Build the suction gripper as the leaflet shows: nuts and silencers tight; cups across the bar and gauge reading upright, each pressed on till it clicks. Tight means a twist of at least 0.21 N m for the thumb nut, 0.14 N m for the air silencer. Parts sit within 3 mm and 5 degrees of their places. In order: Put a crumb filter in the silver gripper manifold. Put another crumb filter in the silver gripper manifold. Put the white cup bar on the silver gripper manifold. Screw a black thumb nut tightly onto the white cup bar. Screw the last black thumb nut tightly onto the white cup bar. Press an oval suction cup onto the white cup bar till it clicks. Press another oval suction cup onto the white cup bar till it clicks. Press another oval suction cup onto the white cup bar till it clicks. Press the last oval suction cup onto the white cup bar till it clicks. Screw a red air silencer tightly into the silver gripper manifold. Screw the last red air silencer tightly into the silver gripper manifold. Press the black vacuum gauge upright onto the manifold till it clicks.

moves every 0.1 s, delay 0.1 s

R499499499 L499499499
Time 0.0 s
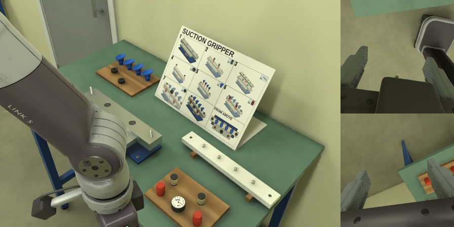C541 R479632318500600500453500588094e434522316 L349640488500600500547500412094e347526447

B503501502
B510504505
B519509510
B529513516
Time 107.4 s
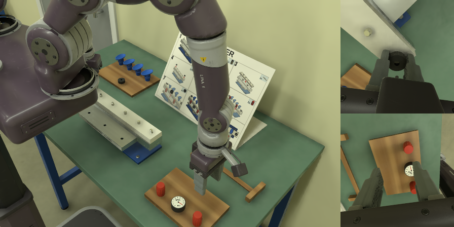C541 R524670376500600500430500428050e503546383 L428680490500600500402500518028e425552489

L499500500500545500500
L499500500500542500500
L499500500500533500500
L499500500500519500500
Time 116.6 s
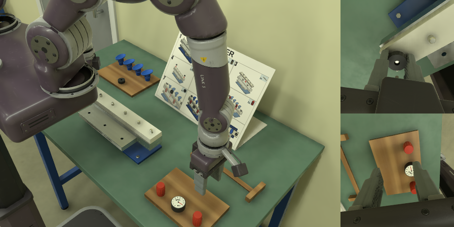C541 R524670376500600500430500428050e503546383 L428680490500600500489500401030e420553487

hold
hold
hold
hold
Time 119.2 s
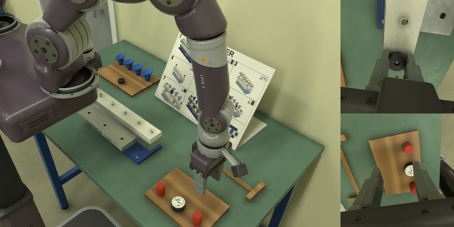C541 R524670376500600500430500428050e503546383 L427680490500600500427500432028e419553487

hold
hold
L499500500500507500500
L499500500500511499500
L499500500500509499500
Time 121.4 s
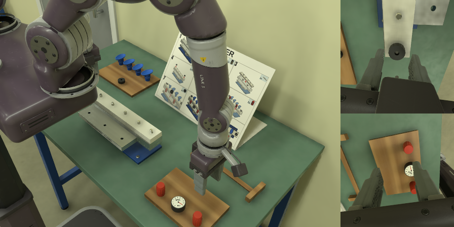C541 R524670376500600500430500428050e503546383 L427672490501600500420501440043e418546487

L499500500500499500500
L500500502500495500500
L503501506500489500500
L506502510500481500500
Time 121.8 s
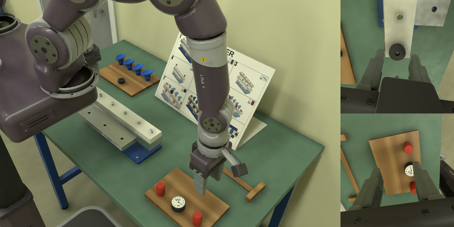C541 R524670376500600500430500428050e503546383 L428672490500600500422501437043e419546487

L509503514501472500500
L512504517502464500500
Re499500500 L514506521502457499500e509507512
L514507524501451499500
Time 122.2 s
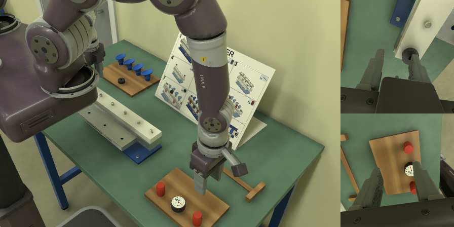C541 R524670376500600500430500428050e502546383 L433674497500600502460502408043e423549492

L515509527501446499500
L515510529502442499500e506514517
L514511530502439499500
L513512531502437498500
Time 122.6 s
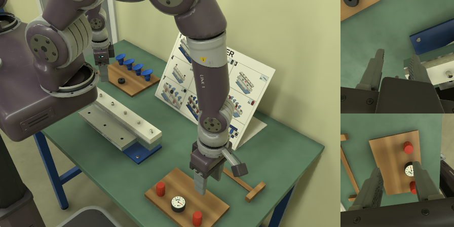C541 R524670377500600500430500428050e502546383 L439678507498600503530503405043e427553499

L512513531501437497500
L509514531501438498500
L507515530501439498500
L506515528501442498500
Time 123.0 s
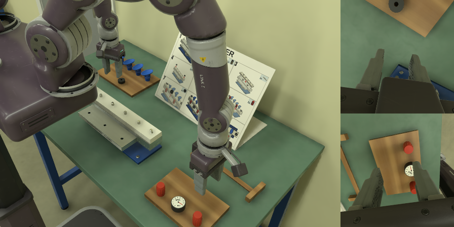C541 R524670376500600500430500428050e502546383 L445684520498600502595503470043e426561506

L504514525501446498500
L503513522500451498500
L501512519500458498500
L500510516500466499500
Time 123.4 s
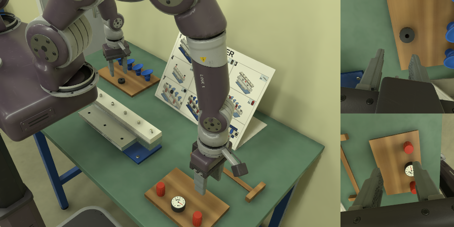C541 R524670377500600500430500428050e502546383 L448692533499600500583501556043e425572514

L500508512500473499500
L500505509501481499500
L499502505501489499500
hold
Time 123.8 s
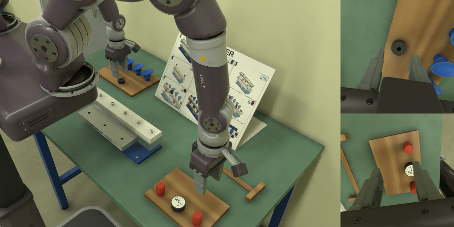C541 R524670377500600500430500428050e502546383 L448695537499600500558501581043e425575516

hold
hold
L498509500
L498519500
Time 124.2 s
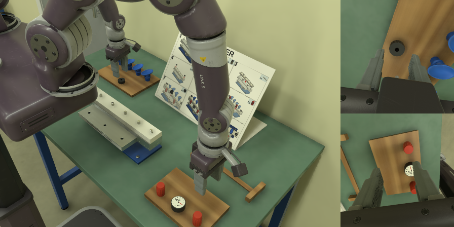C541 R524670376500600500430500428050e502546383 L448695538500600500556500583043e425575516

L498522500
L498519500500500500500
L498513500
L499508500
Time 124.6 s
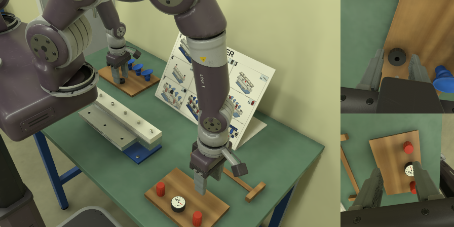C541 R524670377500600500430500428050e502546383 L448704538499600500556501583043e425584517

hold
hold
L499499500
hold
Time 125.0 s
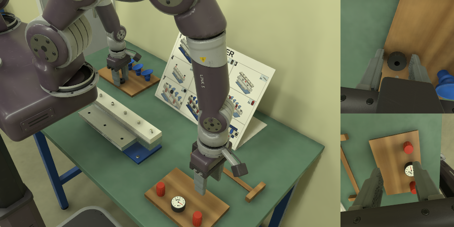C541 R524670376500600500430500428050e502546383 L448706538499600500556500583043e425586517

L499500500500500500492
hold
L500499500500500500492
hold
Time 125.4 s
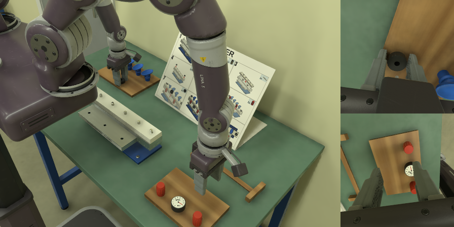C541 R524670377500600500430500428050e502546383 L448706538499600500556500583029e425586517

L499499500500500499492
hold
L498499500500500500500
hold
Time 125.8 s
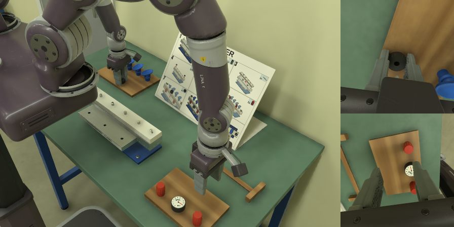C541 R524670376500600500430500428050e502546383 L448706538500600500556500583028e425586517

hold
hold
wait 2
L499490500
L499480499
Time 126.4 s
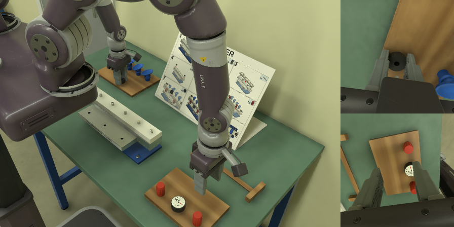C541 R524670377500600500430500428050e502546383 L448705538500600500556500583028e425584517

L499470497
L500464493
L502466484
L503471473
